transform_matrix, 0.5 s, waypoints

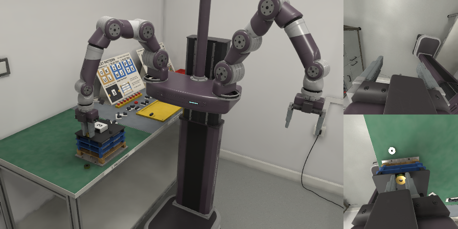R 406 -331 147, -1 0 -100, 8 -100 0, 25. L 174 528 324, 0 0 -100, 0 -100 0, 94. Base. Camera 1266 546 817, -80 -42 -43, -48 88 4
right matrix: 0.997 0.079 -0.005 0.406 0.079 -0.997 -0.001 -0.331 -0.005 0.000 -1.000 0.147; gripper: 0.025
left matrix: 1.000 0.000 -0.001 0.174 0.000 -1.000 -0.001 0.528 -0.001 0.001 -1.000 0.324; gripper: 0.094
base: 0.000 0.000 0.000

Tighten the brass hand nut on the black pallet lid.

right matrix: 0.786 -0.618 -0.006 0.406 -0.618 -0.786 0.002 -0.332 -0.006 0.001 -1.000 0.147; gripper: 0.020
left matrix: 1.000 0.000 0.000 0.174 0.000 -1.000 -0.002 0.529 0.000 0.002 -1.000 0.323
